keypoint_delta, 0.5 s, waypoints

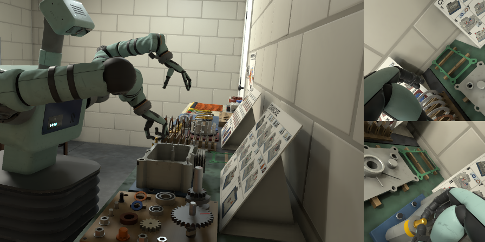R -71 281 1105, 0 100 0, 100 0 9, 3, tips 13 27 89, 15 48 92, 5 37 54. L -17 109 1353, 0 100 0, -99 0 12, 81, tips 13 10 103, 18 -89 104, 3 -90 105. Camera 1241, 1 18 98, 100 -6 0

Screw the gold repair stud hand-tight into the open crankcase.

R501501500494500498504500503t500498500i499506499m500499504 L500500500
